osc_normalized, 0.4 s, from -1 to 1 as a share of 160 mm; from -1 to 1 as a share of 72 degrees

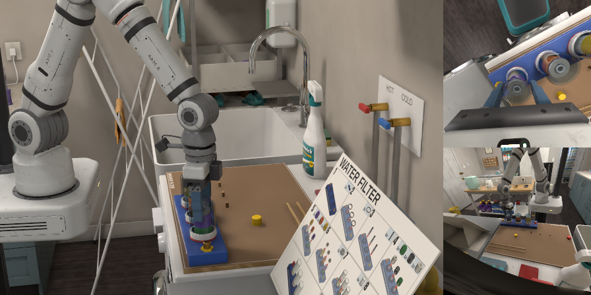R 450 -232 108, 0 0 -100, 28 96 0, 57. Base. Camera 450 -1549 708, 3 94 -33, 100 -5 -3

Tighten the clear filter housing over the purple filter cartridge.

[0.000, 0.000, 0.000, 0.000, 0.000, 0.000, -0.31, 0.000, 0.000, 0.000]
